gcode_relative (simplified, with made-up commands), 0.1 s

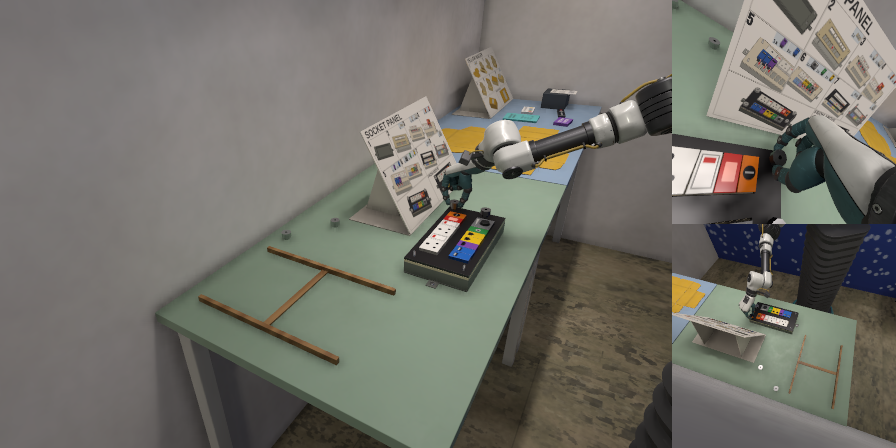R 314 -691 68, 0 0 -100, 53 -85 0, 7, tips 15 31 124, 27 62 125, 7 45 62, -10 43 56, -22 42 51. Base. Camera 667 355 599, -2 -87 -48, -100 5 -4

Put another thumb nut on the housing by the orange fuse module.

G91 G1 X0.3 Y0.3 Z0.2 A0.0 B0.0 C0.0 S0.0
M100 (index) 0.5 -1.1 -0.7
